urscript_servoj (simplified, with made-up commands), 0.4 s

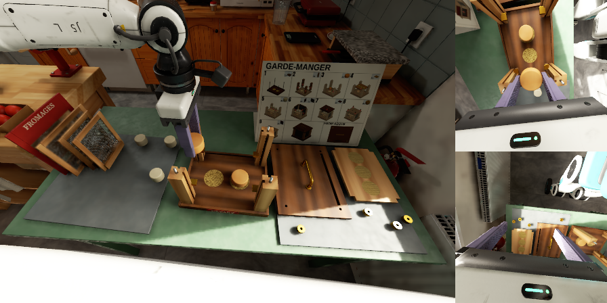R joints 36 107 -4 123 121 -109 32, 260 -404 339, 0 0 -100, 0 100 0, 128. L joints 108 35 -102 107 -76 85 -20, 422 127 203, 0 0 -100, -100 1 0, 57. Torso joints 402. Base. Head 6 53. Camera 144 7 543, 60 6 -80, 10 -99 0
right: servoj([0.6344, 1.8630, -0.0650, 2.1442, 2.1138, -1.9055, 0.5630])
right: rq_move(0)
left: servoj([1.8932, 0.6039, -1.7826, 1.8719, -1.3251, 1.4751, -0.3498])
left: rq_move(141)
set_torso([0.402])
set_base([0.000, 0.000, 0.0000])
set_head([0.1003, 0.9194])

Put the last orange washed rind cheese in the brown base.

right: servoj([0.6470, 1.8595, -0.0818, 2.1491, 2.1092, -1.9028, 0.5639])
left: servoj([1.8008, 0.4809, -1.8154, 1.8287, -1.4057, 1.3878, -0.2697])
left: rq_move(146)
set_torso([0.404])
set_base([0.000, 0.000, -0.0001])
set_head([0.0992, 0.9192])
